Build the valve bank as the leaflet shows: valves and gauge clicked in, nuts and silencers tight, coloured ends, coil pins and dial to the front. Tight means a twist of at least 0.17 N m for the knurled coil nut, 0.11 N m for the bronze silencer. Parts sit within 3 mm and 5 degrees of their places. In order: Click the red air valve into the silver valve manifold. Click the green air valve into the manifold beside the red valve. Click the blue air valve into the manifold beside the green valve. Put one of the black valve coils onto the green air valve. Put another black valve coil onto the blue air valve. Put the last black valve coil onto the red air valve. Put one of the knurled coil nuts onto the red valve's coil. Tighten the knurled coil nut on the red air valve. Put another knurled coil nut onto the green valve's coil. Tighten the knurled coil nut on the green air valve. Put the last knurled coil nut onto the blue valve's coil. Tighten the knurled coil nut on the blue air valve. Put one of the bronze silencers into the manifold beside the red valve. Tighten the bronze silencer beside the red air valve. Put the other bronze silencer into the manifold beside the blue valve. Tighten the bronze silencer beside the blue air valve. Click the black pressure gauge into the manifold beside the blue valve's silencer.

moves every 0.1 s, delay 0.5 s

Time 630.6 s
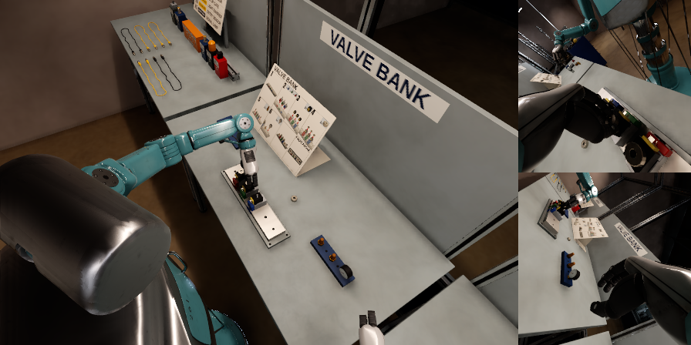C552 R571702284534585541500456590030t515524625i524569625m506569625e501696207 L493718410502600496466505594014t520468624i525436626m506442624e426668402

hold
hold
L500500500500500500500t497470487i496520493m500509496
L499500499500495501500t496485495i498510497m500505498
L498499498500490502500t500501500i499500500m500500499
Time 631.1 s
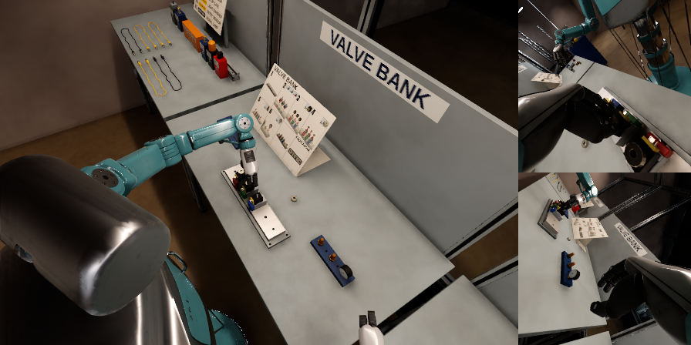C552 R571702284534585541500456590030t515524625i524569625m506569625e501696207 L493718410502600496465505594014t519468624i525435626m506442624e426668402

L498499498501488501500i500499500m500499500
L498499499502491501500t501501500i500498500m500498500
L499497499502499501500t501501500i500497500m500498500
L499494499502507502500t501502500i500496500m500497500
L500493499501512501500t499506500i499495500m500491500
L500493500501513500500t497505500i499498500m501491500
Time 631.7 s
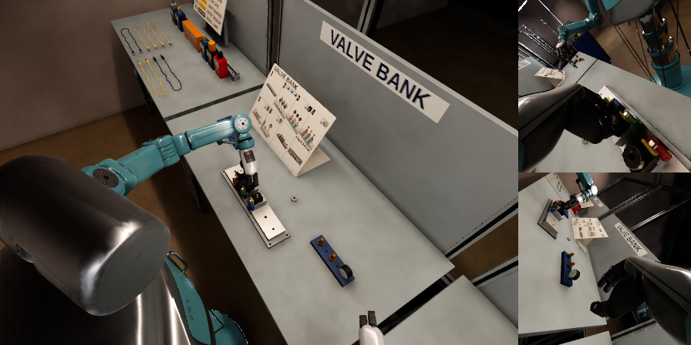C552 R571702284534585541500456590030t515524625i524569625m506569625e501696207 L493718410502600497456504590017t518470624i525435626m506441625e422669402

L500495500500509500500t497503500m501494501
hold
Li500501500
Lt499500500
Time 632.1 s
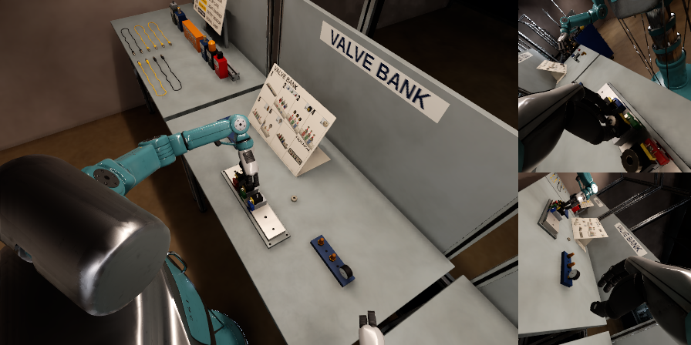C552 R571702284534585541500456590030t515524625i524569625m506569625e501696207 L492717410500600499455501589021t519472625i525432626m506438625e422669402

hold
hold
L500501500
hold
